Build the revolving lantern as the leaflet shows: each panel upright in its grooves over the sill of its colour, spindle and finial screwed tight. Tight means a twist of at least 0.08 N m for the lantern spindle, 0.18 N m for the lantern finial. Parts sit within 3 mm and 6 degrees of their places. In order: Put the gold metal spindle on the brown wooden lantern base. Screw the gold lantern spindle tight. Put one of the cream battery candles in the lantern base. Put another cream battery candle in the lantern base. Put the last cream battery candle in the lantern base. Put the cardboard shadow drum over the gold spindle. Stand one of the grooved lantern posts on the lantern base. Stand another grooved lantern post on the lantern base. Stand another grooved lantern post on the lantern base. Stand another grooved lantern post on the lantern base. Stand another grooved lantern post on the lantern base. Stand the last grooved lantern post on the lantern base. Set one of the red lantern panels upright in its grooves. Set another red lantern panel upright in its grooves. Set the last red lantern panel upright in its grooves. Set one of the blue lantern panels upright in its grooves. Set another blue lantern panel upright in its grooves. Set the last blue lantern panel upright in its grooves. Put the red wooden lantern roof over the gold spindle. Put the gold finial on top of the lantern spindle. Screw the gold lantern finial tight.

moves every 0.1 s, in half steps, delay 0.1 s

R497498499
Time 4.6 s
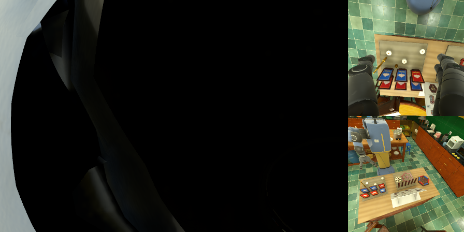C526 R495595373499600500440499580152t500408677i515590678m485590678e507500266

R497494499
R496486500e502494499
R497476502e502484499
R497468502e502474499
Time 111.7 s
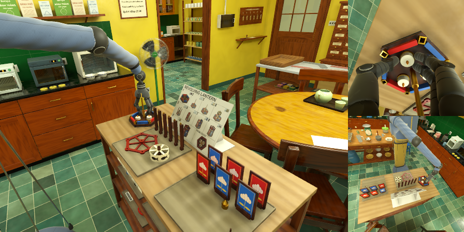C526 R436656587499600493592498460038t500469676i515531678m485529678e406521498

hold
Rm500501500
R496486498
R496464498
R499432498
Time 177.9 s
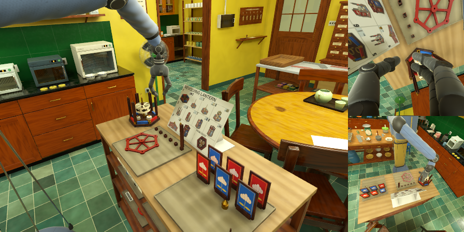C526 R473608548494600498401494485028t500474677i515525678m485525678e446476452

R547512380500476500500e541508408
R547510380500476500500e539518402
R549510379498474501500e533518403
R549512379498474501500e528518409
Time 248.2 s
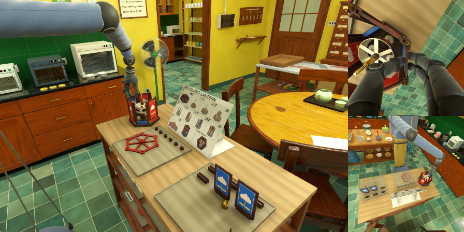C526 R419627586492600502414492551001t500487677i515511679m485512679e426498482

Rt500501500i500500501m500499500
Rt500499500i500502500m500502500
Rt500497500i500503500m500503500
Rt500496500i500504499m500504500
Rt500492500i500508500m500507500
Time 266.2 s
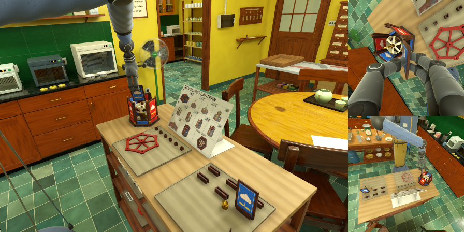C526 R437594543500595530501530405000t500490675i515512678m485512678e459475417

hold
R496504500
R496510500500502500500e500508504
R496510500e500508504
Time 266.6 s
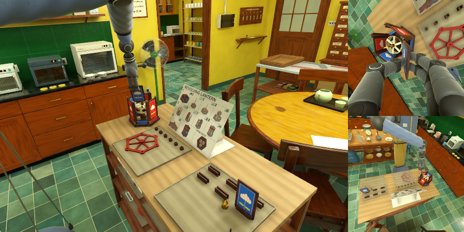C526 R437595543499595530500530405000t500490675i515512678m485512678e459476417

R496504500e499504503
R496504500
R497504499
hold
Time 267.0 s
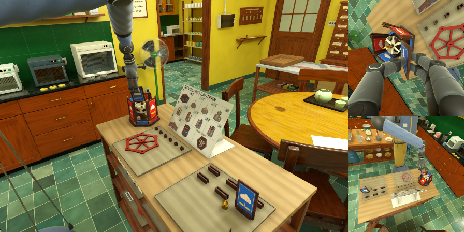C526 R437596543500595530500530405000t500491675i515512678m485512678e459476418

R497504502496500500500
R496500509487500499500
R496498519480500498500
R493496530471500499500
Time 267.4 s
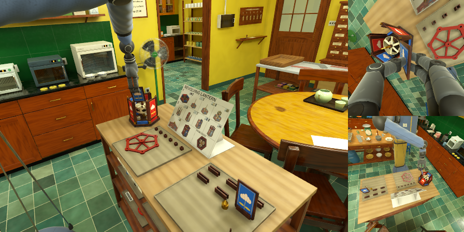C526 R437596543500597525500525403000t500491675i515512678m485512678e458475421

R495496537467500500500
R494500539464500499500
R496506538464500499500
R495512537468500499500
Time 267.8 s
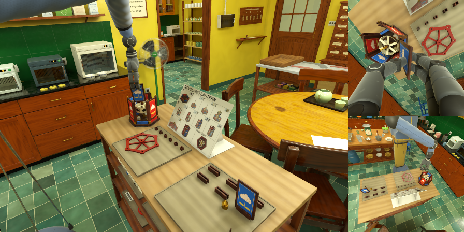C526 R437594549500600503500503400000t500492674i515512678m485513678e450470443

R495516529473500498500e434500613
R495516518e455496571
hold
hold
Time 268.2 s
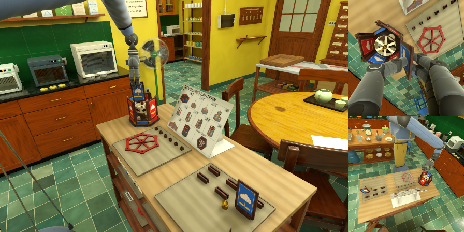C526 R437594555500599488500488401000t500494673i515514678m485514678e438467463

hold
R496502498
R495490496504500500500
R497490488513500499500
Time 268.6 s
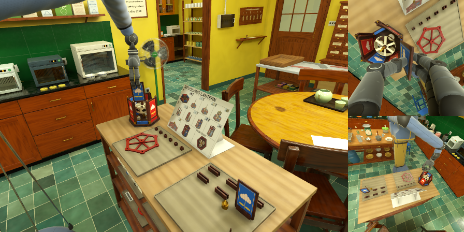C526 R437594554500599488500488401000t500493673i515514678m485514678e437467464

R497490476523500499500
R496494464531500500500
R495498463533500500500
R496504467534500502500
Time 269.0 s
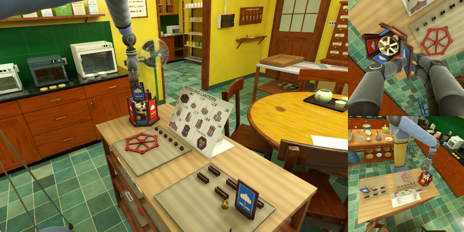C526 R437593549501600505500505400000t500493673i515514678m485514678e447466447

R495506473533500503500
R497504476527500502500
R495502482522500500500
R495500489514500500500
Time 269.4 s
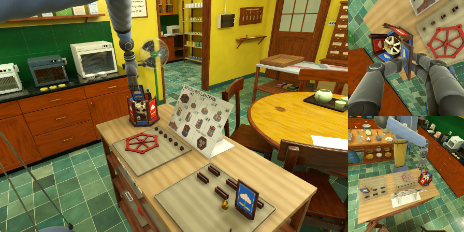C526 R437594544500596526499526404000t500493673i515514678m485514678e456471425

hold
hold
hold
R498498504494498502500
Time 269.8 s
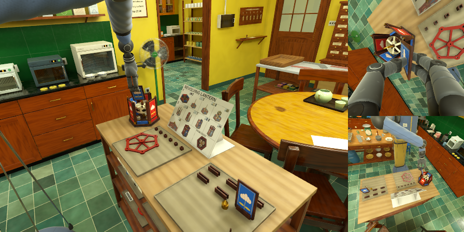C526 R437594543500595531499531405000t500493673i515514678m485514678e459473418

R499496506488498500500
R497494507486498500500
R498496504488498500500
R497496502493500500500
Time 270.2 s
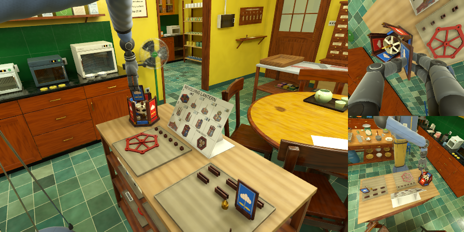C526 R437594544499597523501523403000t500493673i515514678m485514678e457471423

hold
hold
hold
hold
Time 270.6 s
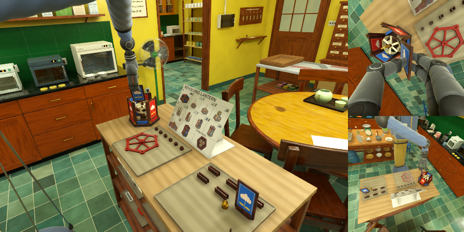C526 R437594544499598521500521402000t500493673i515514678m485514678e456470426

R497498502
hold
R498500501
R497502499
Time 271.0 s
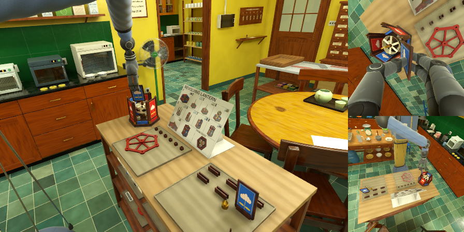C526 R437594544499598521500521402000t500493673i515514678m485514678e456470426

R497504499
R496504500
R496504500
R496502500
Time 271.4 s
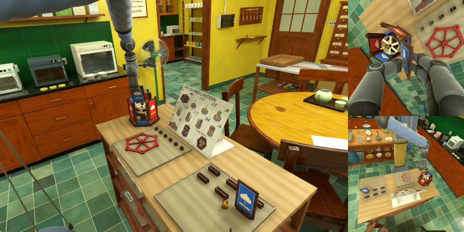C526 R437596544499598521500521402000t500493673i515514678m485514678e456471426

R497500499497500499500
R497500499494500499500
R497498507488500500500
R496494517481500500500
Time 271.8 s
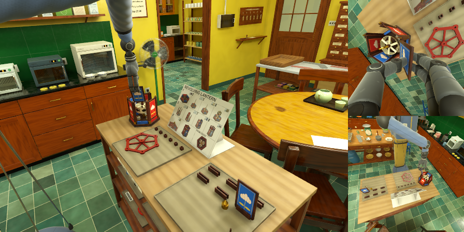C526 R437596544500598519500519402000t500493673i515514678m485514679e456471428

R497492528473500498500
R496494535466500498500
R496496538464500499500
R493498538466500498500e420494639
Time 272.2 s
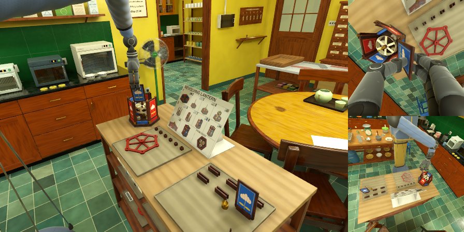C526 R437595548499600502501502400000t500494673i515514679m485514679e448468446

R495504534468500499500e412494634
R495508529473500498500e413494617
R497510518e444506576
Re477508531
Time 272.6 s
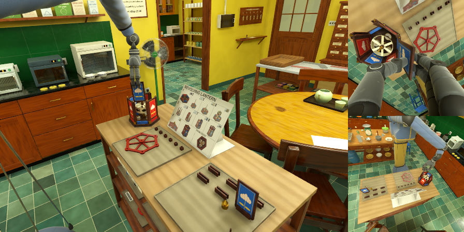C526 R437594555499598479501479402000t500494673i515514679m485514679e431465471

hold
hold
R495498496
R495488496504500500500
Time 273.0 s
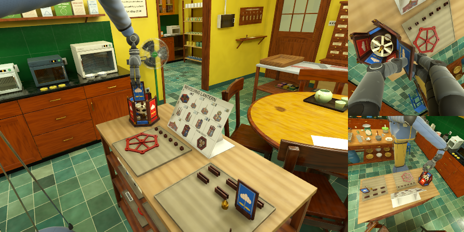C526 R437594555500598478501478402000t500494673i515514679m485514679e428464475

R496486486513500499500
R500486474523500499500
R499492465532500501500
R498498463534500502500
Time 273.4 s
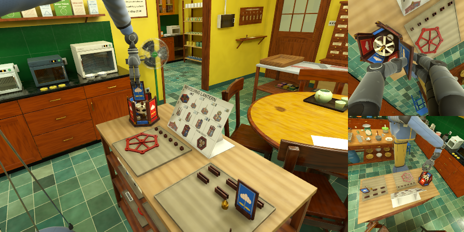C526 R437593553501599486501486401000t500493673i515514679m485514679e435461464

R496502464533500500500
R495504470532500501500
R495504477529500501500
R495502482523500502500
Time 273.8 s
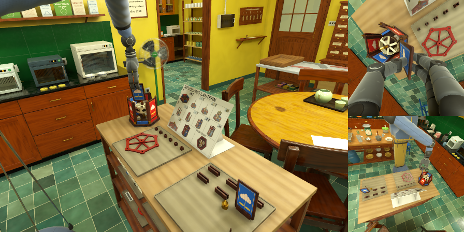C526 R437593546500599510501510401000t500493673i515514679m485514679e449462439

R495500489513500501500
R497498495506500501500
hold
hold
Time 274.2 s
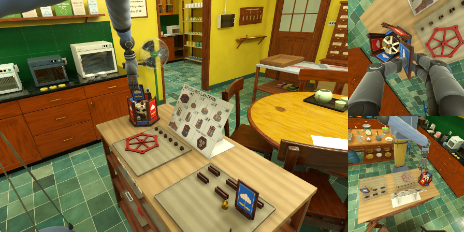C526 R437594544500598521500521402000t500493673i515514679m485514679e454464429

R497500499496500500500
R499502498491500501500
R498500501
hold
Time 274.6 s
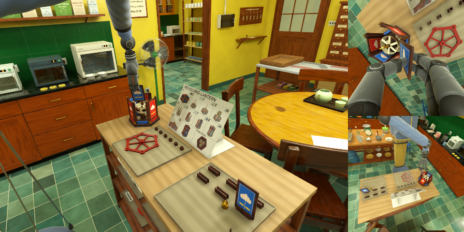C526 R437594544499598517500517402000t500493673i515514679m485514679e453464430

hold
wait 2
R496500500
R496502500
R496502500
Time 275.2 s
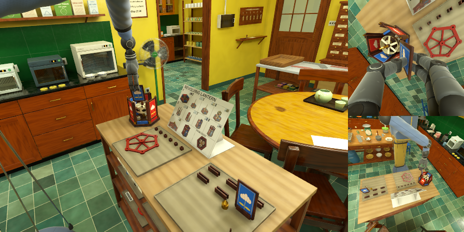C526 R437594544499599517500517401000t500493673i515514679m485514679e453464431

R497502499
R497504499
R497504499
R497502499499502498500
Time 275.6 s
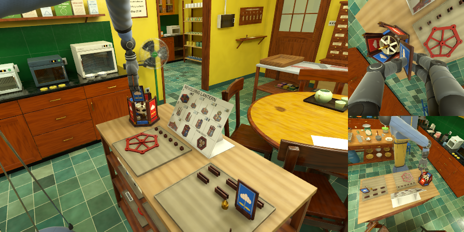C526 R437596544499599517500517401000t500493673i515514679m485514679e453465431

R496500500496502498500
R495496508488500500500
R496494517481498500500
R497492528471500499500
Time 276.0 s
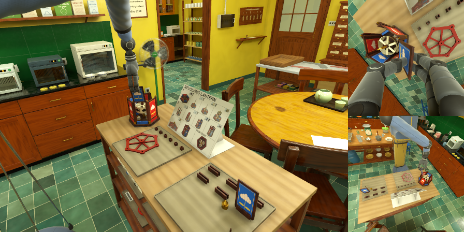C526 R437596544499599513500513401000t500493673i515514679m485514679e452465435

R496492535466500498500
R497494540466500498500
R496498538466500498500i500483493m500483493
R495500534468500499500
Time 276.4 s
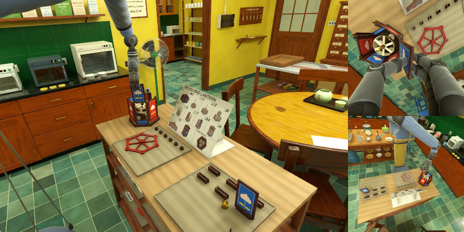C526 R437595550499600492500492400000t500493673i515514679m485514679e440463457

R494500528476500499500
R496500517485500498500
hold
hold
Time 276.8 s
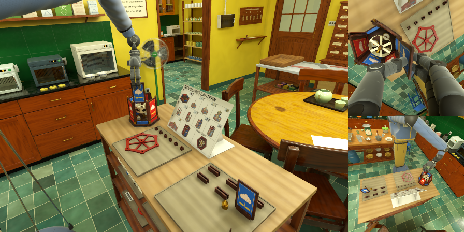C526 R437596555499597474500474403000t500493673i515514679m485514679e427466477

hold
R497516499t500514493i500484493m500484493
R496536500t500509496i500488495m500488495
R495556503t500506498i500491497m500491497
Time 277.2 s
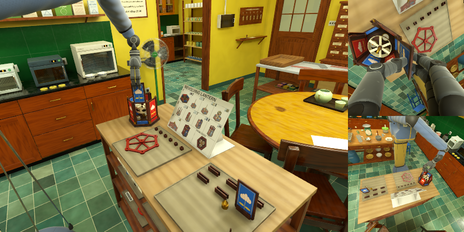C526 R437597555500596474500474404000t500493673i515514679m485514679e426467478

R497568502t500504499i500493497m500493497
R496576500t500503499i500494498m500494498
R497576499t500502500i500495498m500495498
R497574499t500501500
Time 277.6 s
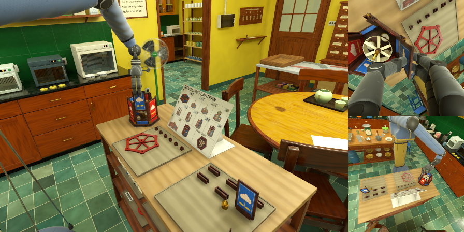C526 R437612556500596473500473404000t500492674i515515679m485515679e426477481

R494572499t500501500i500496498m500496498e488556519
R496556500t500501500i500497499m500497499
R496538500501500497500t500501500
R498516501
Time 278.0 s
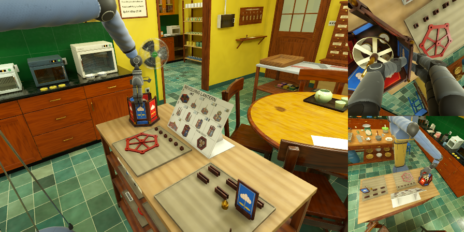C526 R437627556500596473500473404001t500491675i515515679m485515679e425488484

Rt500501500
Rt500501500
Rt500501500
Rt500500499i500498499m500498499
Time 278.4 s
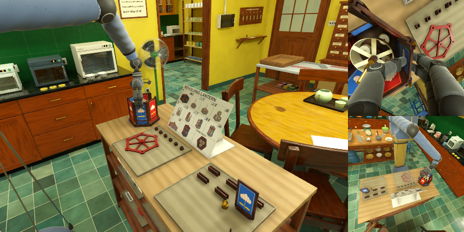C526 R437629556501597474500474403002t500491676i515515679m485515679e425489484

R496500500t500500499i500499500m500499500
Rt500499500i500501500m500501500
Rt500498500i500503500m500503500
Rt500496501i500504500m500504500
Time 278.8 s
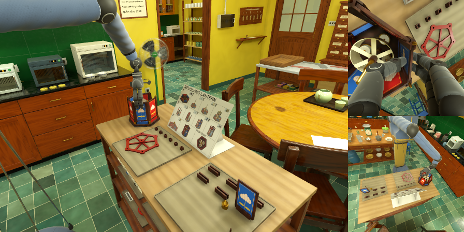C526 R437629556501597474500474403003t500490675i515516679m485516679e425489483

Rt500495501i500505500m500505500
Rt500488501i500505500m500505500
R497498502t500487501i500503499m500502499
Rt500487501i500501499
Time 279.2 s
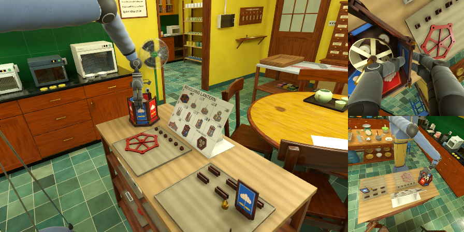C526 R437629555501597475500475403014t500484676i515521679m485521679e426489483

Rt500490500
R495492503t500492501
R495472503
R497448502
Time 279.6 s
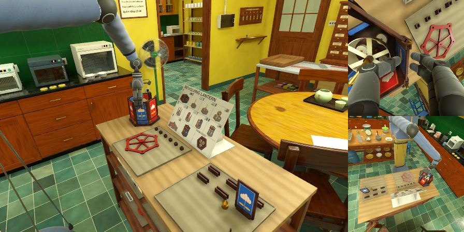C526 R437629555501597474500474403023t500475676i515521678m485521678e425489483

R504424495500506500500t500497500
R513412480501516497500t500499500
R532418449502534492500t500503500
R549436424503550486500t500501500i500499500
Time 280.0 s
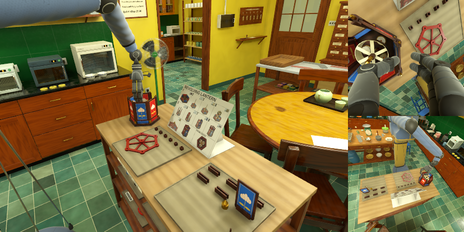C526 R439614553501597475492475404026t500472677i515521678m485521678e428480479

R564458403503562486500t500504499i500497499m500497499
R569476392503566486500t500502500i500499500m500499500e569494392
R570492390504570483500t500505499i500498499m500498499e564502391
R569498392504570483500t500505498i500498499m500498499e558510390
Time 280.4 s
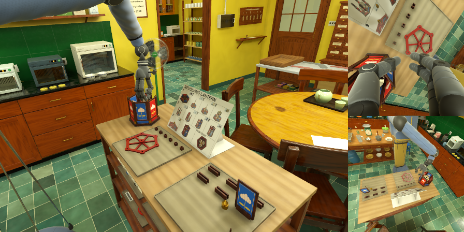C526 R453607532500597478447481417021t500476677i515519678m485519678e443474457

R567504393505570485500t500503499i500499499m500499499e554522387
R569506392505570485500t500500501i500501500m500501500e546520390
R568508391503570486500t500498501i500503501m500503501
R568506391503570486500t500497501i500504501m500504501e532518394
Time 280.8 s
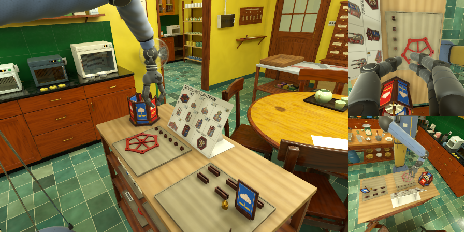C526 R469608509500598481411491455017t500479676i515519677m485519677e455475431

R569508392503570486500e523500402
R569506392504570488500e518500406
R569506392504570488500e516510402
R568508391504572488500m500501500e513520394
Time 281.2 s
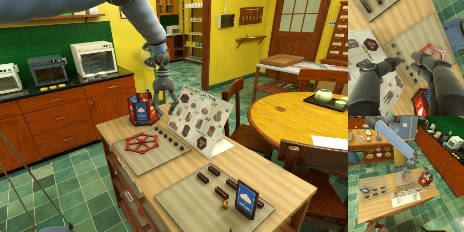C526 R484611486500599484400500506023t500476676i515522678m485522678e461476408

R569506392504572488500
R569506392504570488500
R569506392505570490500
R568508391505570490500t500499500i500501500m500501500e498526411
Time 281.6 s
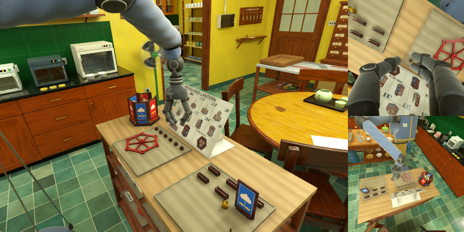C526 R500613463500599487417507556023t500476677i515522678m485523678e463480385

R568508391504572491500e494522416
R567504393504572491500e493528426
R569506392505570492500e491528425
R569506392505570492500t500499500i500501500e490526435
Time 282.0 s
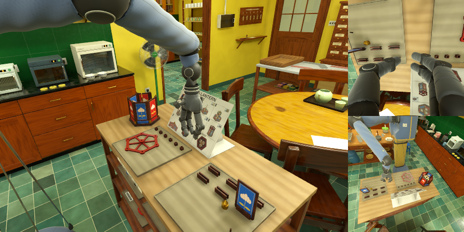C526 R515615440499600491458508590025t500475677i515523678m485523678e462485365

R568508391505572492500e490530443
R566508392503572493500e491532452
R567506393503570493500e491526460
R567506393503570493500m500501500e493526467
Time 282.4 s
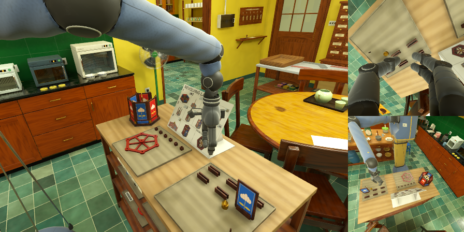C526 R529617419499600494503506600026t500475677i515524678m485523678e459489351

R569504392504572495500e496530474
R566506392504572495500e496530486
R563506398504566495500
R556502410502560496500
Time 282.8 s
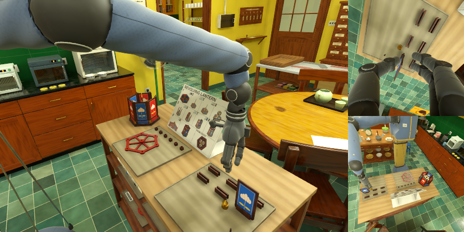C526 R547619393499600498559502581027t500475677i515524678m485524678e457494344

R540504432501546497500
R525500458501530497500
R510498479501514497500
hold
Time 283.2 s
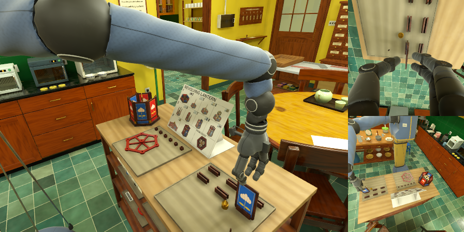C526 R555621380499600500580501559027t500475677i515524678m485524678e457499344

R496494500
hold
hold
hold
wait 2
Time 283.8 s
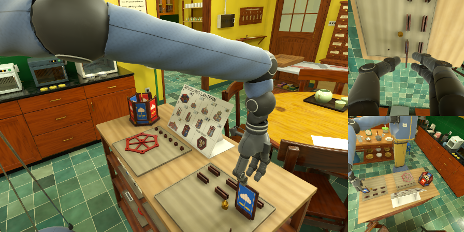C526 R556621380500600500581500559027t500475677i515524678m485524678e457499343

R496494500
hold
hold
hold
R498512501
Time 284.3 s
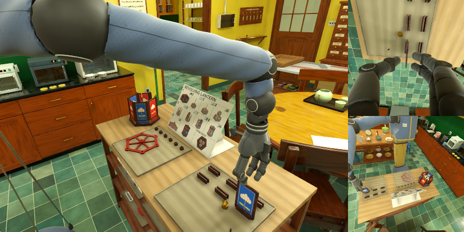C526 R556620380500600500581500559027t500475677i515524678m485524678e457499343

R499528503t500503500i500498500m500497500
R499544503t500503499i500498499m500497499
R497548502t500503500i500497500m500497500
R496542500t500503499m500498499
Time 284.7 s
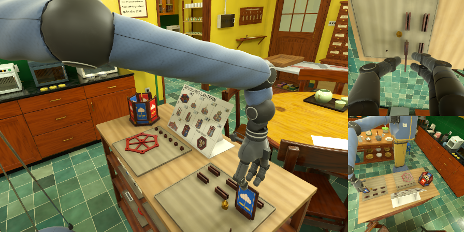C526 R556628380500600500581500559023t500477676i515522678m485522678e458502346

R496528500t500507498i500495499m500495499
R496514500t500504500i500496500m500496500
Ri500496500m500497501
R496498500t500501502i500497501m500497501
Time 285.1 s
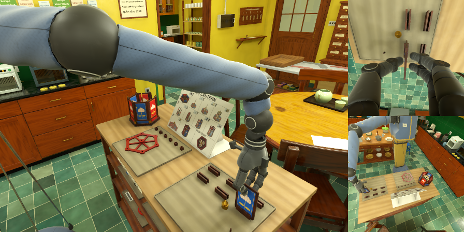C526 R556634380500600500581500559013t500482675i515518677m485518677e458506348

Rt500503501i500496501m500496501
Rt500504500i500496500m500495500
Rt500505500i500495500m500495500
Rt500505500i500494500m500494500
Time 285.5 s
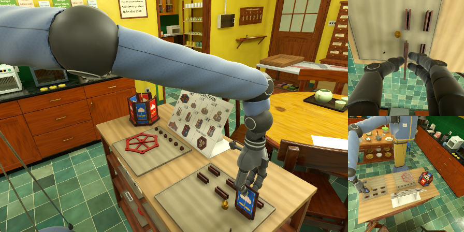C526 R556634380500600500581500559006t500485677i515514678m485514678e458507348

R494492499t500505500i500495500m500495500
R494480499t500502499i500498499m500498499e506496517
R496466500t500510495i500493496m500493496
R497458502t500517491i500487493m500487493
